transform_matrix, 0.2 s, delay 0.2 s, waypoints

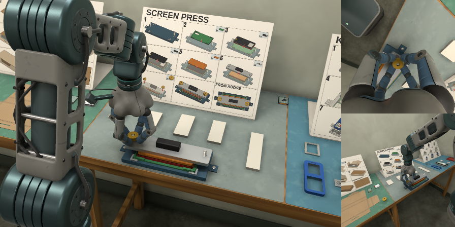R 540 179 59, 0 0 -100, 100 6 0, 24, tips 0 -22 156, 22 0 156, 0 21 156, -22 0 156. Camera 21 -275 647, 67 43 -60, 55 -83 2
matrix: -0.063 0.998 0.000 0.540 0.998 0.063 -0.001 0.179 -0.001 0.000 -1.000 0.059; gripper: 0.024; thumb: 0.000 -0.022 0.156; index: 0.022 0.000 0.156; middle: 0.000 0.021 0.156; ring: -0.022 0.000 0.156

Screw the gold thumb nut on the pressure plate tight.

matrix: 0.726 0.688 -0.001 0.540 0.688 -0.726 0.000 0.178 -0.001 -0.001 -1.000 0.059; gripper: 0.009; thumb: 0.000 -0.017 0.154; index: 0.014 0.000 0.153; middle: 0.000 0.011 0.152; ring: -0.012 0.000 0.152
